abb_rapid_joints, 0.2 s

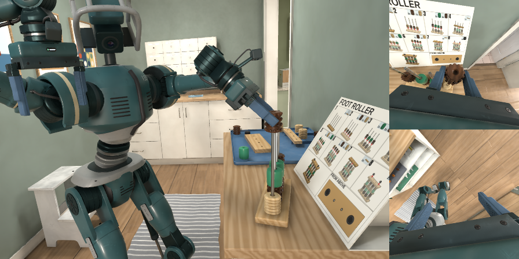R joints 17 119 19 123 -45 102 -141, 259 -326 345, 0 0 -100, 0 -100 0, 110. L joints 95 7 -80 82 -134 97 81, 600 6 269, 71 18 -68, 24 -97 0, 41. Torso joints 406. Base. Camera 807 -593 408, -57 78 -25, 81 58 -7
T_ROB_R: MoveAbsJ [16.6,119.4,19.5,122.8,-45.0,101.9,-141.5], vmax, fine, tool0;
T_ROB_R: g_MoveTo 110.0;
T_ROB_L: MoveAbsJ [94.7,7.3,-79.7,81.9,-134.3,97.2,81.3], vmax, fine, tool0;
T_ROB_L: g_MoveTo 40.7;
Set_torso [406.0];
Set_base [0.0,0.0,0.0];

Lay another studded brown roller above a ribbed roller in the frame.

T_ROB_L: MoveAbsJ [94.2,7.5,-80.0,82.4,-134.7,97.1,81.8], vmax, fine, tool0;
T_ROB_L: g_MoveTo 30.7;
Set_base [0.0,-0.1,0.0];
